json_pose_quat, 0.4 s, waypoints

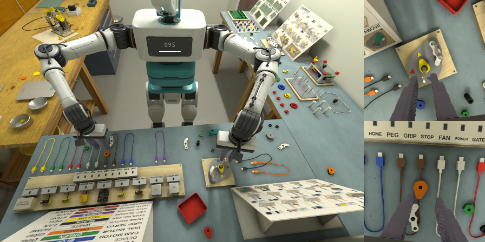R 486 -337 52, 0 0 -100, -2 -100 0, 41. L 594 233 141, 0 0 -100, -19 -98 -1, 24. Base. Camera 865 25 782, -59 4 -81, 3 100 2
{"right": {"position": [0.486, -0.337, 0.052], "rotation": [0.001, 1.000, -0.010, -0.002], "gripper": 0.041}, "left": {"position": [0.594, 0.233, 0.141], "rotation": [0.003, -0.996, 0.093, -0.001], "gripper": 0.024}, "base": [0.000, 0.000, 0.000]}

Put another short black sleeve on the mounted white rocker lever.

{"right": {"position": [0.503, -0.324, 0.031], "rotation": [-0.001, 1.000, -0.017, -0.001]}, "left": {"position": [0.553, 0.280, 0.152], "rotation": [0.001, -0.996, 0.085, 0.003], "gripper": 0.030}}
